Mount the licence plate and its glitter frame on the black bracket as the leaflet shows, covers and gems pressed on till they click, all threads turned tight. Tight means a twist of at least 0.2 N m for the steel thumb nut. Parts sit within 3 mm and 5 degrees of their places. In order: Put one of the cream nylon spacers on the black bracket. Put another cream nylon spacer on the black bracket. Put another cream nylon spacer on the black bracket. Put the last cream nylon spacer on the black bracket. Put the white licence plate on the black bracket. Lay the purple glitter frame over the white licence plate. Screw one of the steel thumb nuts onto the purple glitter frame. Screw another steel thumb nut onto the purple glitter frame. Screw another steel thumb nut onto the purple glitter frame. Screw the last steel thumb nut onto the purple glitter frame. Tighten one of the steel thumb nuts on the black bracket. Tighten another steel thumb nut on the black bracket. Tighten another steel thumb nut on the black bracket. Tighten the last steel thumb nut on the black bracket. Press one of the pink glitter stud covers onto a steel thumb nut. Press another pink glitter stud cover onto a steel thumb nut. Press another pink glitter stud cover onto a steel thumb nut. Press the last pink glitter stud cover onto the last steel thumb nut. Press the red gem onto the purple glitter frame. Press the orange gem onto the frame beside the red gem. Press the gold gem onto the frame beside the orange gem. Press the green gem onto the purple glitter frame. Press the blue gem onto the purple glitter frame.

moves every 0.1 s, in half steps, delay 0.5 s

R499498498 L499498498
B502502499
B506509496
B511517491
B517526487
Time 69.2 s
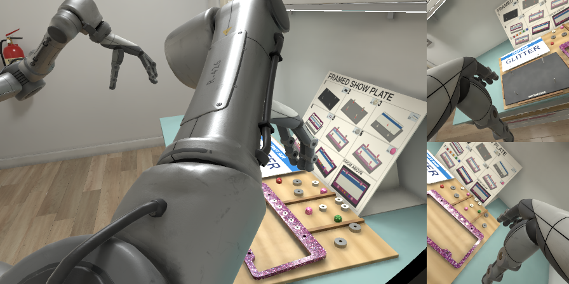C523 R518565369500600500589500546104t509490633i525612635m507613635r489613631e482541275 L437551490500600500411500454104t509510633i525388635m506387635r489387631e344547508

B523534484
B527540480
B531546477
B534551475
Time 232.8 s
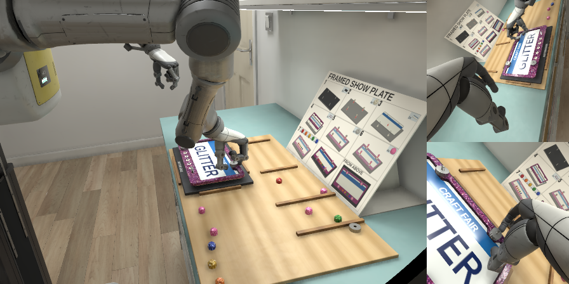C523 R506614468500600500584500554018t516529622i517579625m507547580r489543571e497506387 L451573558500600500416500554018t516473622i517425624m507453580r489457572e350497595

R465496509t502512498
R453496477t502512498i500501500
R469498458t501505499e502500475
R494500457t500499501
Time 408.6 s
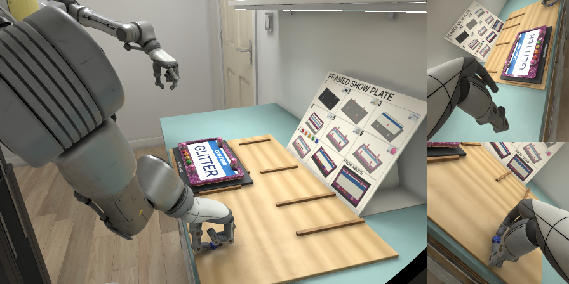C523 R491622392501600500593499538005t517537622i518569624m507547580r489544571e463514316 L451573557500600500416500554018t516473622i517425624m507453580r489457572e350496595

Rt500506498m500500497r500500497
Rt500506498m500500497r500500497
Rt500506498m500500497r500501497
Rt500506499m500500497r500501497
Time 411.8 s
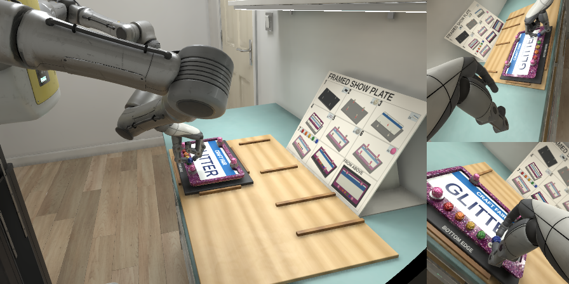C523 R474610472501600500592499538004t518538622i518567623m507548567r489547560e492532388 L451573557500600500416500554018t516473622i517425624m507453580r489457572e350497596

R499514496t500506498
R497514497t500506498
R499510498t500506498
R499506498t500506498
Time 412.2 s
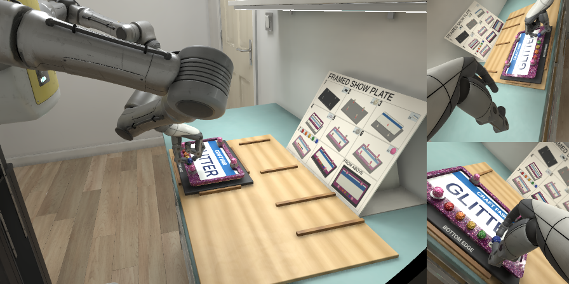C523 R474610472501600500592499538004t518538622i518567623m507548567r489547560e492532388 L451573557500600500416500554018t516473622i517425624m507453580r489457572e350497596

R499504498t500506498
R499504498t500506498
Rt500506498i501494498
Rt500506498
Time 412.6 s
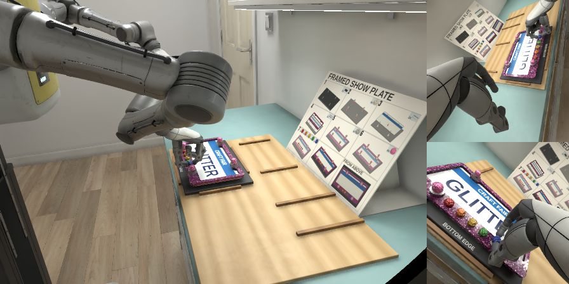C523 R474613472501600500592499538004t518538622i518567623m507549567r489547560e491535388 L451573557500600500416500554018t516473622i517425624m507453580r489457572e350497596

Rt500507498
Rt500507498
Rt500505498i501496498
Rt500502499i500498499
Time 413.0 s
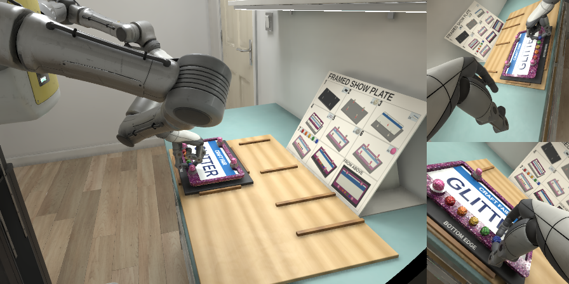C523 R474614472501600500592499538004t518537622i518567623m507549567r489547560e491536388 L451573557500600500416500554018t516473622i517425624m507453580r489457572e350497596

Rt500499500i500501500
hold
Rt500499500i500501500
Rt500499500i500501500
Rt500497500i500503500
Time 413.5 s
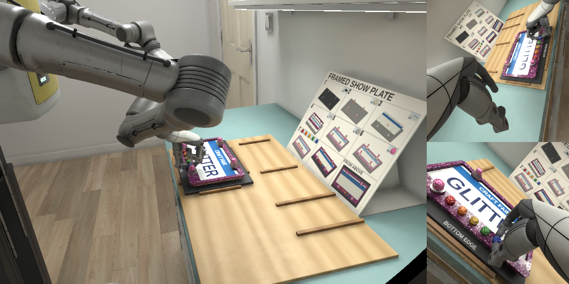C523 R474614472501600500592499538005t518537622i519567623m507549567r489547560e490536388 L451573557500600500416500554018t516473622i517425624m507453580r489457572e350497596

Rt499496500i499503500
Rm500499503r500499502
Rm500498507r500499505
Rt500499500m500498508r500499506
R500494497t500499500m500499508r500499506
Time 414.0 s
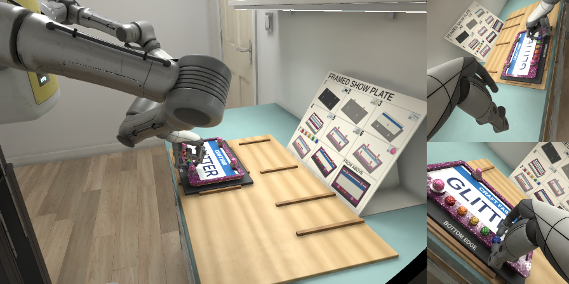C523 R474614472501600500592499538008t517535622i518568624m507549567r489547560e491536388 L451573557500600500416500554018t516473622i517425624m507453580r489457572e350497596

R502490499r500499505
R502478499m500501503r500498504e507480502
R500470497t500501500i500498500m500501502r500499503e508476503
R497480497t501504500i501495500
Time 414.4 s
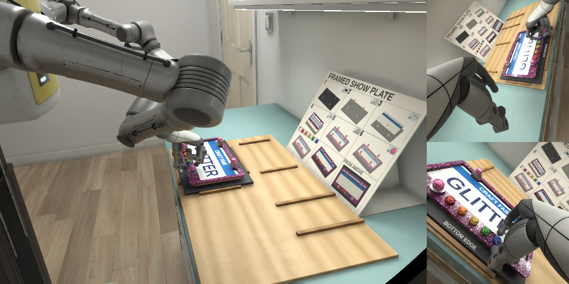C523 R474614472501600500592499538012t517531622i518571624m507548571r489546562e491536388 L451573557500600500416500554018t516473622i517425624m507453580r489457572e350497596

Rm500500501
R499500498t501504500i501495500
R500502497t500504500i500495500
Rt501504500i500495500
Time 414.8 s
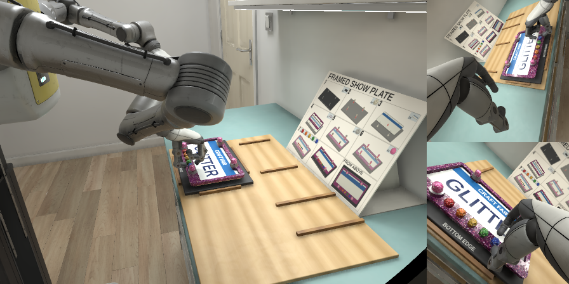C523 R475612472501600501592499538012t516531622i518572624m507547579r489544570e491534388 L451573557500600500416500554018t516473622i517425624m507453580r489457572e350497596

R499502498t500504500i500495500
R499502498500500503500t501504500i501495500
R497502497t501504501i501495500
R497506497500500500500t501504501i501495500
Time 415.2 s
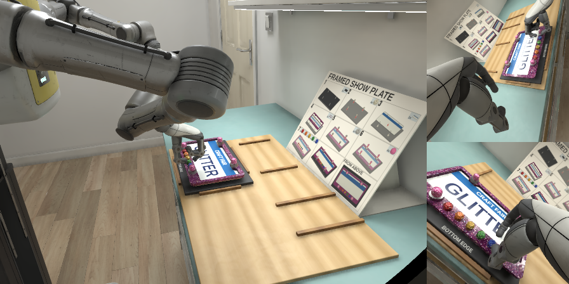C523 R475610472501600500592499538006t517535622i519567624m507547580r489543571e492532388 L451573557500600500416500554018t516473622i517425624m507453580r489457572e350497595

R499512498t501505500i500496499
R497514497t500503499
R497518497t501507497i501493497m500500498r500500498
R499518496t501512495i502489494m500500496r500500497
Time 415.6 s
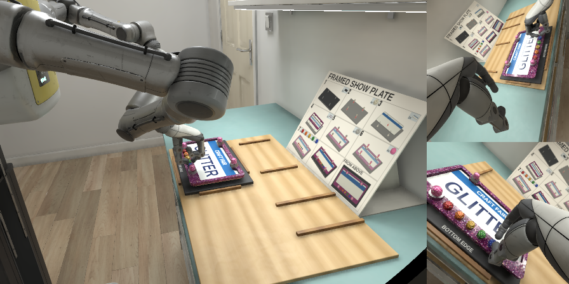C523 R475611472500600500592500538000t518539622i519561624m507547580r489543571e492533388 L451573557500600500416500554018t516473622i517425624m507453580r489457572e350497595

Rt501514494i502487493r500500497
Rt501514495m500500497r500500497
Rt501513496m500500497r500500497
R497510497t501513496i500489495m500500497
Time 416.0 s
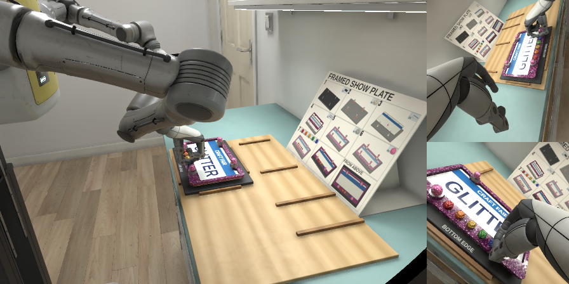C523 R475612472500600500592500538000t519544622i520556623m507547580r489543571e491534388 L450573557500600500416500554018t516473622i517425624m507453580r489457572e350497595

R497494497500496500500t499504499i498497498m500499500r500501500e503488503
R499474496500492500500t497487502i497513502m500500504r500500503
R502444490500488500500t496477501i496526502m500500502r500500505
R504420478500484500500t496476501i496526502m500500502r500499505e518428469
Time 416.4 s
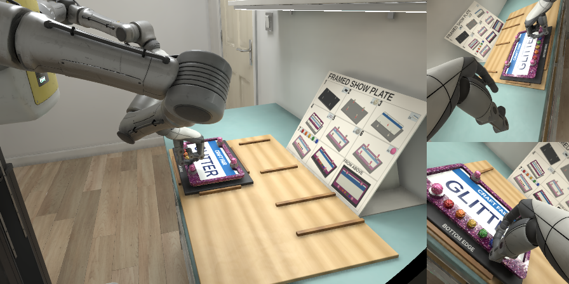C523 R475612472500600501592500538000t519544620i522554621m507547576r489544568e491534387 L450573557500600500416500554018t516473622i517425624m507453580r489457572e350497596

R511416458500482500500m500500504
R521422439500480500500t499494500r500500501
R529434424500478500500
R532444416500480500500e482422385
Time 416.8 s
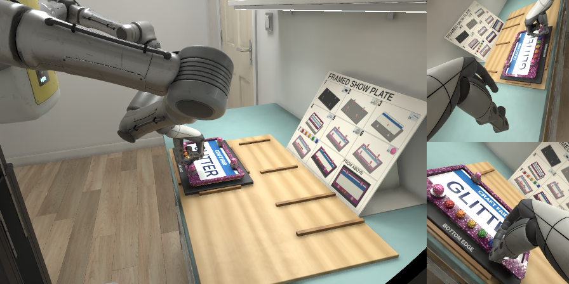C523 R475610472500600501591500541000t518542621i520557622m507546575r489544567e492531387 L451573558499600500416500554018t516473622i517425624m507453580r489457572e350497596

R531454417498482501500e476424394
R526460427498482501500e467434404
R521468445500486500500e468454424
R514478461500492500500e476468452
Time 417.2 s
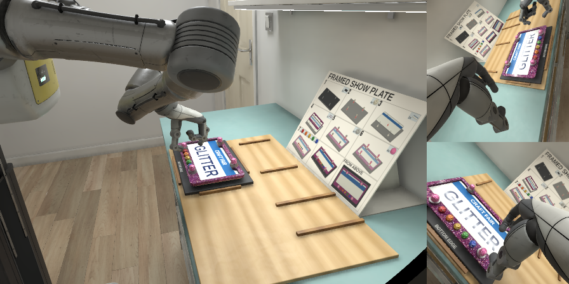C523 R478594464500600500585500553030t514519622i516583624m507547580r489543572e495516374 L451573557500600500416500554018t516473622i517425624m507453580r489457572e350497596

R507490478
hold
hold
hold
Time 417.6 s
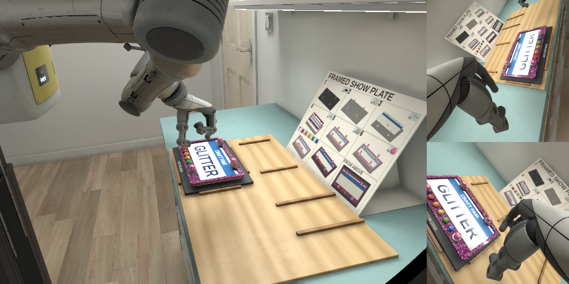C523 R485583447500600500576500565030t514518622i516583624m507547580r489543571e489500351 L451573557500600500416500554018t516473622i517425624m507453580r489457572e350497595

hold
hold
hold
hold
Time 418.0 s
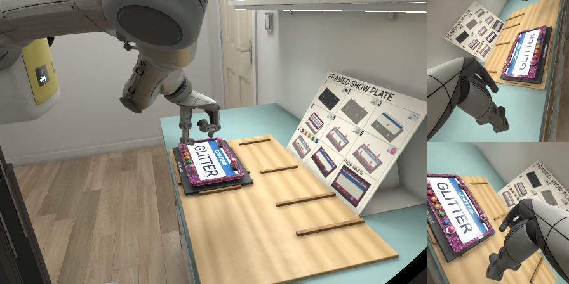C523 R487580442500600500574500567030t514518622i516583624m507547580r489543571e486496344 L451573557500600500416500554018t516473622i517425624m507453580r489457572e350497596

R499498498
hold
hold
hold
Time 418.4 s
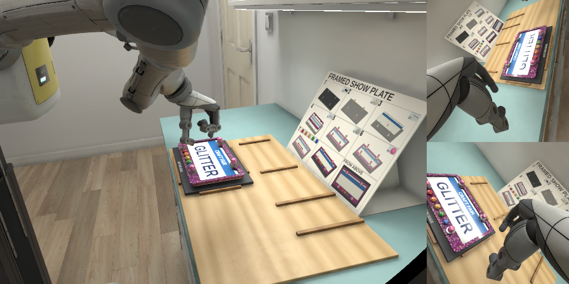C523 R487580442500600500574500567030t514518622i516583624m507547580r489543571e486496344 L451573557500600500416500554018t516473622i517425624m507453580r489457572e350497595

hold
hold
hold
hold
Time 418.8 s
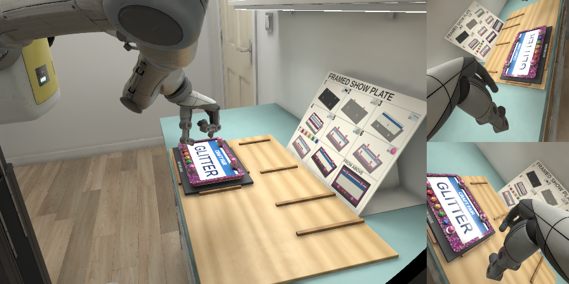C523 R487580442500600500574500567030t514518622i516583624m507547580r489543571e486496344 L451573557500600500416500554018t516473622i517425624m507453580r489457572e350497595

done
